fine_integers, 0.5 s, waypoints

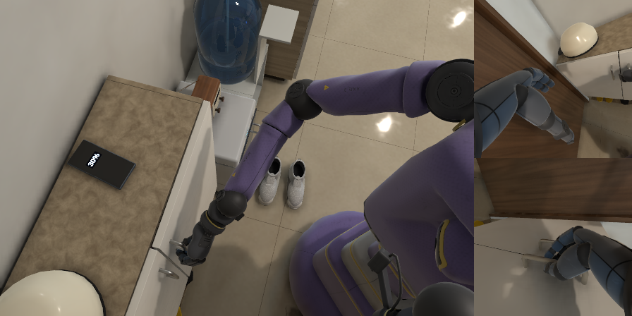R 595 -332 852, 58 -40 -71, 57 82 0, 5, tips 16 29 106, 26 50 107, 7 50 107. L 473 -43 1252, 0 0 -100, -100 0 0, 83, tips 17 11 104, 26 -92 107, 7 -92 107. Camera 571 -144 1841, -20 -32 -93, -87 49 2
59523,-33154,85241,7083,22728,-2890,491,1633,2938,10565,2632,4989,10679,718,4989,10679,47252,-4344,125154,-22208,22220,84,8260,1675,1077,10425,2632,-9177,10656,718,-9177,10656

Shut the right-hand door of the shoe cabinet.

59743,-33341,85263,7072,22687,-2910,0,1834,3645,10461,2632,4801,10590,718,4985,10636,47324,-4358,125104,-22217,22191,29,8260,1675,1077,10425,2632,-9177,10656,718,-9178,10656
